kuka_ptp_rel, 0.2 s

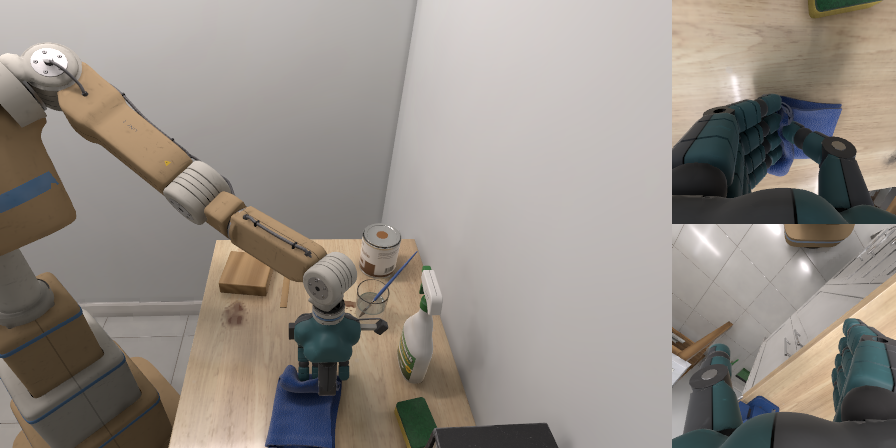R joints 55 15 62 18 -115 -81, 660 -242 1108, 0 0 -100, 0 100 0, 156, tips 0 -96 181, 43 93 184, 14 93 184, -14 93 184, -43 93 184. L joints 54 22 34 26 -84 130, 698 338 971, 9 -10 -99, 70 -70 13, 0, tips 0 11 177, 43 -14 183, 14 -14 183, -14 -14 183, -43 -14 183. Torso joints 689. Camera 982 -21 1757, -48 61 -63, 75 65 6

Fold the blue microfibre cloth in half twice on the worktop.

R: PTP_REL {A1 -0.04, A2 0.01, A3 0.11, A4 0.01, A5 -0.06, A6 0.02}
L: PTP_REL {A1 0.82, A2 -0.26, A3 -2.27, A4 -0.14, A5 1.40, A6 -0.13}
